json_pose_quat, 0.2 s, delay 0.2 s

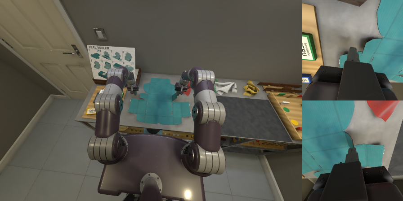R 573 -170 100, 0 8 -100, 0 -100 -8, 0. L 569 213 57, 0 -9 -100, 1 -100 9, 0. Base. Head 6 58. Camera 12 7 855, 53 5 -85, 10 -99 0
{"right": {"position": [0.573, -0.170, 0.100], "rotation": [0.042, -0.999, -0.001, 0.000], "gripper": 0.000}, "left": {"position": [0.569, 0.213, 0.057], "rotation": [0.046, 0.999, 0.007, -0.001], "gripper": 0.000}, "base": [0.000, 0.000, 0.000], "head": [0.104, 1.011]}

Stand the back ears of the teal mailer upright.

{"right": {"position": [0.576, -0.171, 0.099], "gripper": 0.005}, "left": {"position": [0.570, 0.213, 0.056]}}
